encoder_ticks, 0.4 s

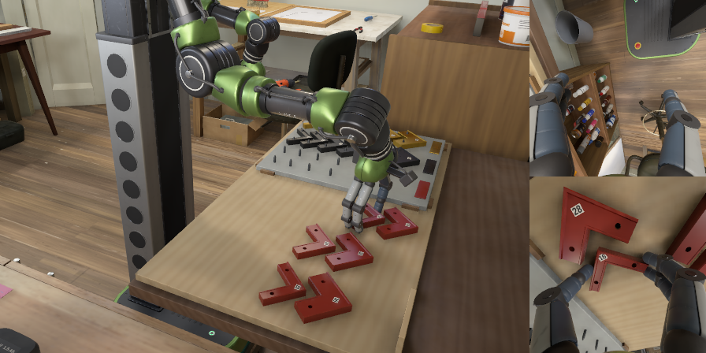R joints 12 19 75 39 -88 98, 594 -261 923, 0 0 -100, -33 -94 0, 69, tips 0 -43 145, 12 42 147, -12 44 147. L joints -11 -51 133 1 -106 -3, 136 202 917, 26 -10 -96, -94 22 -27, 126, tips 0 75 145, 12 -74 147, -12 -74 147. Torso joints 762. Base. Camera 713 -1052 1420, -35 81 -48, 91 41 3
2187,2263,2901,2497,1041,3160,69,0,-43,145,12,42,147,-12,44,147,1922,1469,3557,2056,842,2014,126,0,75,145,12,-74,147,-12,-74,147,762,0,0,2048

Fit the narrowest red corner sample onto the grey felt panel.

2187,2263,2901,2497,1041,3160,50,0,-35,145,12,35,146,-12,37,146,1922,1469,3557,2056,842,2014,126,0,75,145,12,-74,147,-12,-74,147,762,0,0,2048
